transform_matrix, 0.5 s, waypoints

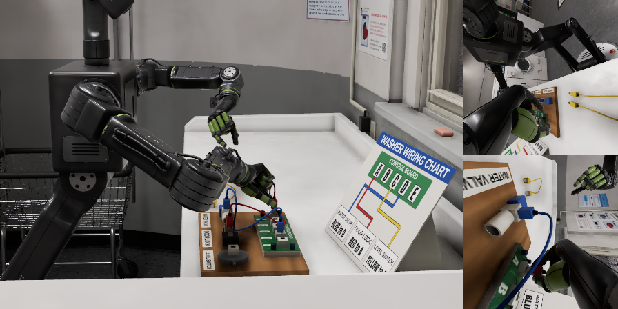R 460 35 934, 74 7 -67, -1 99 10, 5, tips 14 33 125, 16 60 126, 7 45 63, -10 43 56, -22 42 51. L 344 320 1033, 40 -41 -82, 72 69 0, 17, tips 15 -24 125, 15 -70 126, 7 -43 74, -10 -40 66, -22 -39 59. Base. Camera 376 -1820 1478, -1 98 -22, 100 1 0
right matrix: -0.672 -0.010 0.741 0.460 0.068 0.995 0.075 0.035 -0.737 0.101 -0.668 0.934; gripper: 0.005; thumb: 0.014 0.033 0.125; index: 0.016 0.060 0.126; middle: 0.007 0.045 0.063; ring: -0.010 0.043 0.056; little: -0.022 0.042 0.051
left matrix: -0.570 0.720 0.396 0.344 0.592 0.694 -0.410 0.320 -0.570 0.001 -0.821 1.033; gripper: 0.017; thumb: 0.015 -0.024 0.125; index: 0.015 -0.070 0.126; middle: 0.007 -0.043 0.074; ring: -0.010 -0.040 0.066; little: -0.022 -0.039 0.059
base: 0.000 0.000 0.000

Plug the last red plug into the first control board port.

right matrix: -0.674 -0.010 0.738 0.460 0.077 0.994 0.083 0.035 -0.734 0.113 -0.669 0.932; gripper: 0.000; thumb: 0.017 0.048 0.120; index: 0.018 0.045 0.121; middle: 0.007 0.044 0.063; ring: -0.010 0.042 0.056
left matrix: -0.570 0.720 0.397 0.344 0.592 0.694 -0.410 0.320 -0.570 0.001 -0.821 1.033; thumb: 0.016 -0.024 0.125; middle: 0.007 -0.043 0.075; little: -0.021 -0.039 0.059
